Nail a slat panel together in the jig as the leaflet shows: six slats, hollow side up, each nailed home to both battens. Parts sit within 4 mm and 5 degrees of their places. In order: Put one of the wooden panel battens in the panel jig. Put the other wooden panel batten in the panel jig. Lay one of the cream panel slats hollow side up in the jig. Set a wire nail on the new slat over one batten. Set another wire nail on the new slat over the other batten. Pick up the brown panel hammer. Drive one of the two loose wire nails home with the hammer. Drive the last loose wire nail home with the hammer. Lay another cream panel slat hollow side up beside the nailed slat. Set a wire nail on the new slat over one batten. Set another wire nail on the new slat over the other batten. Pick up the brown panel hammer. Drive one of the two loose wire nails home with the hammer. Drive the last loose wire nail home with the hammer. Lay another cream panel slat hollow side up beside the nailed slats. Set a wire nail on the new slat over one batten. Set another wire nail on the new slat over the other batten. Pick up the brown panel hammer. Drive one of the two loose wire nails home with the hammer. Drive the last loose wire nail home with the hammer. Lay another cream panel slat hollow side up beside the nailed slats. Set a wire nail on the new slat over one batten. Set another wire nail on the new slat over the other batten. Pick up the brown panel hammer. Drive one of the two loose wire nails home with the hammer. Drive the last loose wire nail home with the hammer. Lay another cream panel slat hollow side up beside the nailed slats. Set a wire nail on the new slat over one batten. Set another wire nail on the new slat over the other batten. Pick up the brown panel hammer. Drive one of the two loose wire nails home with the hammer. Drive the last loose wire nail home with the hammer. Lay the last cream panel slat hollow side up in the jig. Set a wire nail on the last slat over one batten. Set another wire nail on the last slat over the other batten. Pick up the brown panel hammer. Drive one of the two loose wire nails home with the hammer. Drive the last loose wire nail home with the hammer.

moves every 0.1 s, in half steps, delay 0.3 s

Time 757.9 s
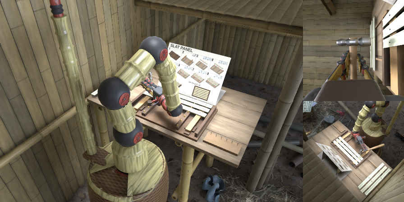C538 R486704549440498580502600504023e501605464

R489630506476498482500
R498544506496500499500
R511362488525502520500
R502448489503502503500
R483626501476498479500
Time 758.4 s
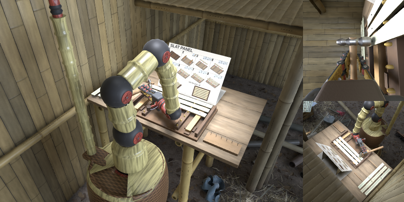C538 R485712550439502579505600501023e504609468

R496544504496498499500
R513362488525500520500
R504448490503502503500
R485626502476500479500
R495544503496500499500
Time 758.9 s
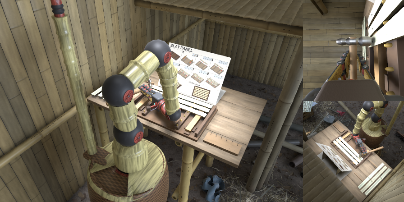C538 R486704550441497580500600504023e505611469

R512362487525500520500
R504448490503500503500
R485626502476498479500
R496544504496498499500
R513364488525500520500
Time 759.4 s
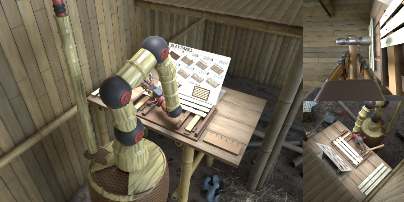C538 R487694548441492581498600508023e501605464

R504450490503500503500
R486628501476500482500
R496542502497500500500e511530518
R512362487525500520500
R501450490503500503500
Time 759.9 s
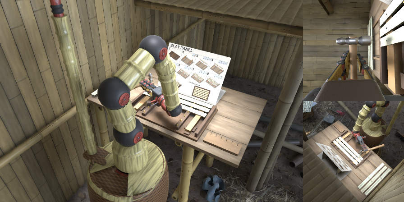C538 R485704548440500580503600502022e501604463

R486628504476500479500
R497544503496500499500
R513362488525500520500
R504452490503500503500
R485628502476498479500
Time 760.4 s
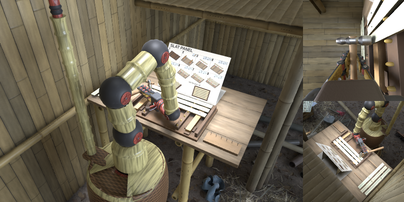C538 R484710548440503580505600499022e503609467

R495544503496498499500
R513340485530500524500
R513316474530498524500
R500412479
hold
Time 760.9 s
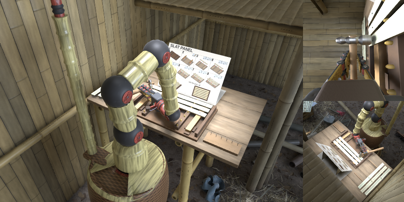C538 R485704549441497580500600504023e504610468

hold
hold
hold
hold
hold
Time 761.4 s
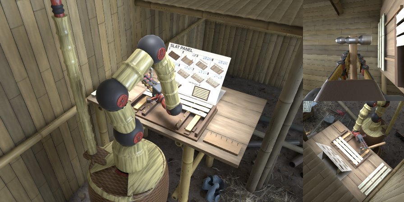C538 R486687547440484579492599514022e499602460

hold
R521494489499500499500
R542494476496500496500
R568492462493500493500
R586492454490500494500
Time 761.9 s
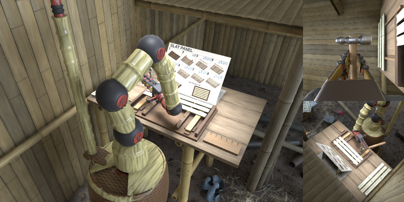C538 R486687546440484579492599514022e498602460

R599492448488500492500
R602492448488500492500
R602492451488500492500
R602494451488500492500
R603496455487500491500
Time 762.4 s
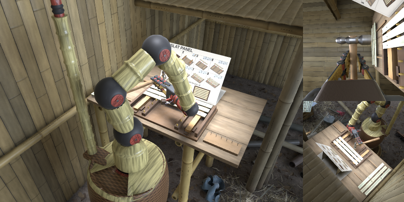C538 R507686535440495580498600505022e503599453

R604498458485500490500
R607500464482498484500
R607504466479496481500
R607506472476496479500
R609508476477496477500
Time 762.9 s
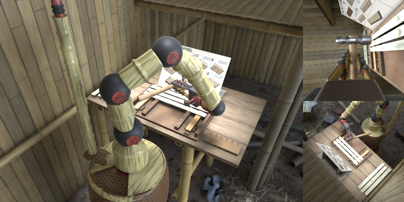C538 R535686523440511579506599491022e512598447

R609510479476496476500
R609510479476496476500
R609510479476496476500
R609510479477496477500
R609510479476496479500
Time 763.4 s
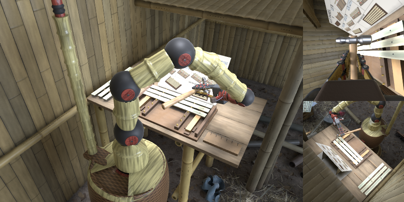C538 R564689517440538571525592471022e523599446

R609510479475496478500
R611510480476496476500
R610512485477496475500
R606518492476496473500
R599524499476494473500
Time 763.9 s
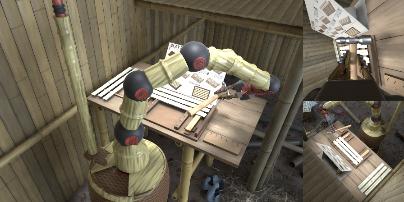C538 R594693511447563556543577454022e536604449

R583526506476492473500
R569528513477490469500
R561528519478490467500
R558528522478490467500
R558532525477488469500
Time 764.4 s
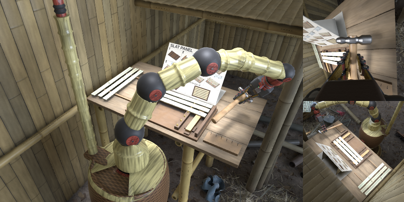C538 R618699510458582539559557443022e549613455

R558536528477488469500
R557536529477488469500
R556536528477488469500
R548542527480490472500
R540550522484492475500
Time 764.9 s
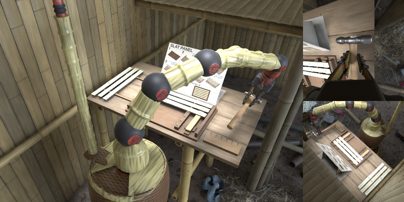C538 R635710517481597515578524442022e553619465

R523560513490494484500
R509560505
R500546500
R499526499
hold
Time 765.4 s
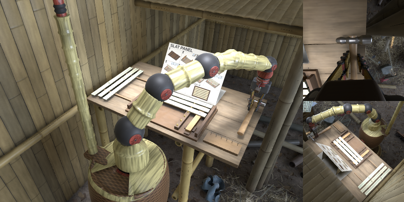C538 R646725522499600499584501446022e555628475

R497500500
R497494500503500497500
Re504518501
hold
hold
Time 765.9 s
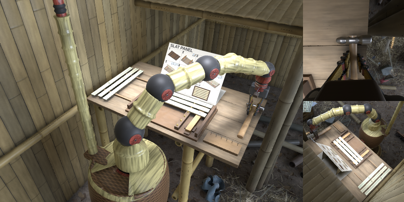C538 R646731522499600499584500446022e556632476

hold
hold
R497496500500500500520
hold
hold
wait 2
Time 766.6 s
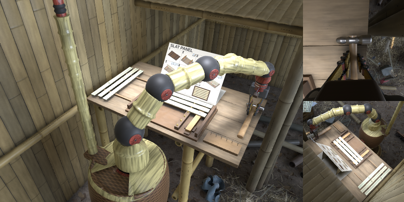C538 R646731522500600500584500446022e556632476

hold
hold
hold
hold
hold
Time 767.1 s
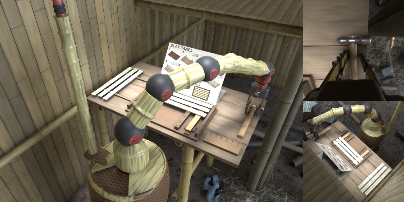C538 R646731522500600500584500446042e556632476

hold
R499478499
R494454498500500500494
R481422497
R461410495
R431426490500500500504
R403458486
R388476484
R387476486
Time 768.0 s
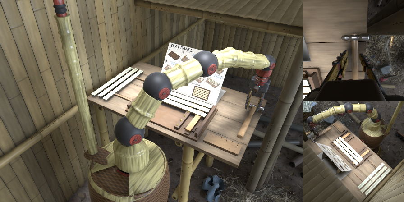C538 R643718522500600500584500446040e551624474

R387478486
R386480490499502501500
R385484497
R385486503
R387488510
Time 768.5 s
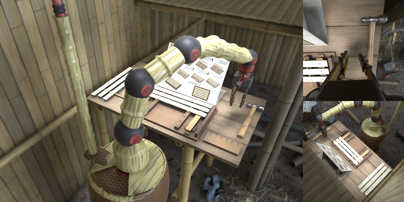C538 R618711518501600500584499446036e530605467

R386490517
R387494523
R388496527
R391498532
R392500538
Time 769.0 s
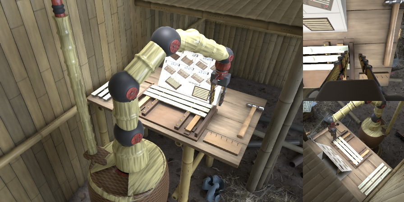C538 R586708519501600500584499445036e510594461

R393502539
R395500541
R395500541
R395500541
R395502541
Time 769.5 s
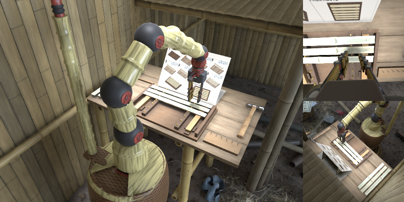C538 R557708528501600499584499445036e496590458

R395502541
R395502541
R396502539501502501500
R398502540
R396500542
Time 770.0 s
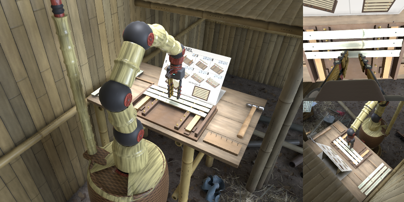C538 R530709539501600500584499445036e487588458

R395500541
R395500541
R395502541
R396502542
R395500541
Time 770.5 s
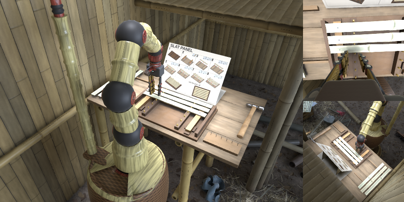C538 R502711549501600500583499445036e480588461

R395500541
R395500541
R396502542
R395502541
R395502541
